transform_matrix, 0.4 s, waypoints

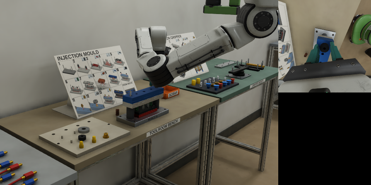R 753 -195 141, 0 0 -100, -100 -7 0, 37. Base. Camera 229 1244 570, 37 -88 -30, -92 -40 2
matrix: 0.074 -0.997 -0.004 0.753 -0.997 -0.074 -0.001 -0.195 0.001 0.004 -1.000 0.141; gripper: 0.037
base: 0.000 0.000 0.000

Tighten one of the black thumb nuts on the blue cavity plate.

matrix: 0.134 -0.991 0.001 0.753 -0.991 -0.134 0.000 -0.195 0.000 -0.001 -1.000 0.141; gripper: 0.014
